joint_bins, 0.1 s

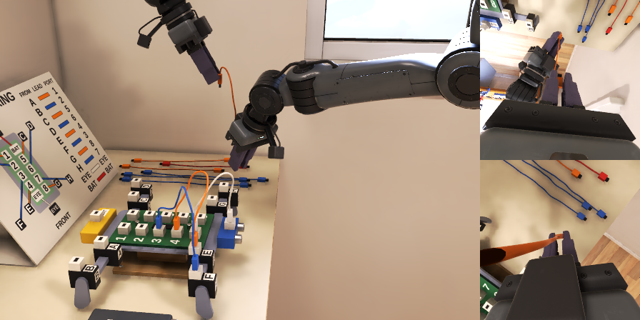R joints 21 3 -64 74 -12 -51 33, 422 140 100, 37 35 -86, 72 -70 2, 13. L joints 44 54 -53 103 -73 -2 37, 438 197 289, 0 -50 -87, 100 0 1, 13. Torso joints 662. Base. Camera -531 21 504, 92 11 -38, 12 -99 0

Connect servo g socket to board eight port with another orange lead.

128 130 130 131 122 128 127 1 126 128 128 129 130 127 127 0 128 128 128 128
